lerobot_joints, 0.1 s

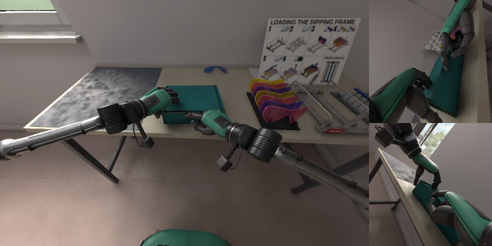R joints 43 53 -51 130 22 -36 36, 494 -26 25, 40 35 -85, 63 56 53, 0, tips 32 78 95, 29 110 121, 5 41 64, -10 37 59, -22 38 55. L joints 70 63 -72 125 15 -29 37, 567 89 61, 63 -13 -76, -47 71 -52, 74, tips 9 13 122, 19 -79 126, 4 -73 125, -12 -74 121, -28 -76 109. Torso joints 156. Base. Head 3 34. Camera 190 6 392, 67 5 -74, 6 -100 -1
{"right_j1.pos": 42.6, "right_j2.pos": 53.4, "right_j3.pos": -51.1, "right_j4.pos": 130.3, "right_j5.pos": 21.8, "right_j6.pos": -35.8, "right_j7.pos": 36.1, "right_grip.pos": 0, "right_thumb_x.pos": 32.4, "right_thumb_y.pos": 77.6, "right_thumb_z.pos": 94.7, "right_index_x.pos": 28.5, "right_index_y.pos": 110.5, "right_index_z.pos": 121.0, "right_middle_x.pos": 5.1, "right_middle_y.pos": 40.6, "right_middle_z.pos": 63.9, "right_ring_x.pos": -9.5, "right_ring_y.pos": 37.5, "right_ring_z.pos": 58.6, "right_little_x.pos": -21.8, "right_little_y.pos": 37.6, "right_little_z.pos": 54.7, "left_j1.pos": 70.2, "left_j2.pos": 62.8, "left_j3.pos": -71.9, "left_j4.pos": 124.5, "left_j5.pos": 14.7, "left_j6.pos": -29.5, "left_j7.pos": 36.7, "left_grip.pos": 77, "left_thumb_x.pos": 8.9, "left_thumb_y.pos": 12.5, "left_thumb_z.pos": 122.2, "left_index_x.pos": 18.9, "left_index_y.pos": -79.3, "left_index_z.pos": 125.8, "left_middle_x.pos": 4.1, "left_middle_y.pos": -73.0, "left_middle_z.pos": 125.2, "left_ring_x.pos": -12.4, "left_ring_y.pos": -73.5, "left_ring_z.pos": 121.3, "left_little_x.pos": -27.6, "left_little_y.pos": -75.6, "left_little_z.pos": 109.4, "t1.pos": 156.2, "forward.pos": 0.0, "left.pos": 0.0, "turn_left.pos": 0.0, "pan.pos": 3.3, "tilt.pos": 34.0}

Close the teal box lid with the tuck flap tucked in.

{"right_j1.pos": 43.2, "right_j2.pos": 53.2, "right_j3.pos": -51.2, "right_j4.pos": 129.8, "right_j5.pos": 22.6, "right_j6.pos": -35.8, "right_j7.pos": 35.9, "right_grip.pos": 0, "right_thumb_x.pos": 32.3, "right_thumb_y.pos": 77.6, "right_thumb_z.pos": 94.6, "right_index_x.pos": 27.6, "right_index_y.pos": 112.5, "right_index_z.pos": 120.5, "right_middle_x.pos": 5.0, "right_middle_y.pos": 40.6, "right_middle_z.pos": 64.2, "right_ring_x.pos": -9.9, "right_ring_y.pos": 37.7, "right_ring_z.pos": 58.8, "right_little_x.pos": -21.6, "right_little_y.pos": 37.4, "right_little_z.pos": 55.4, "left_j1.pos": 70.7, "left_j2.pos": 62.3, "left_j3.pos": -72.9, "left_j4.pos": 123.7, "left_j5.pos": 15.8, "left_j6.pos": -29.8, "left_j7.pos": 35.7, "left_grip.pos": 74, "left_thumb_x.pos": 9.2, "left_thumb_y.pos": 12.4, "left_thumb_z.pos": 122.0, "left_index_x.pos": 20.1, "left_index_y.pos": -75.3, "left_index_z.pos": 125.8, "left_middle_x.pos": 4.4, "left_middle_y.pos": -72.5, "left_middle_z.pos": 125.3, "left_ring_x.pos": -12.4, "left_ring_y.pos": -73.4, "left_ring_z.pos": 121.3, "left_little_x.pos": -27.5, "left_little_y.pos": -75.7, "left_little_z.pos": 109.4, "t1.pos": 155.8, "forward.pos": 0.2, "left.pos": 0.0, "turn_left.pos": 0.0, "pan.pos": 3.4, "tilt.pos": 34.0}
